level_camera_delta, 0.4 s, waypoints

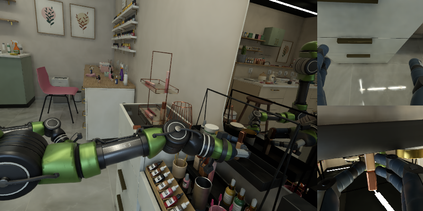R 282 259 487, 79 19 57, -58 -1 81, 13, tips 0 -15 145, 12 15 146, -12 15 146. L -294 556 751, 72 65 23, 29 2 -96, 126, tips 0 75 145, 12 -74 147, -12 -74 147. Camera 1231, 3 30 95, 99 -11 0

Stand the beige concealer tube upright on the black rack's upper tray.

R500502500500500500512t500492500i500506500m500506500 L500500500
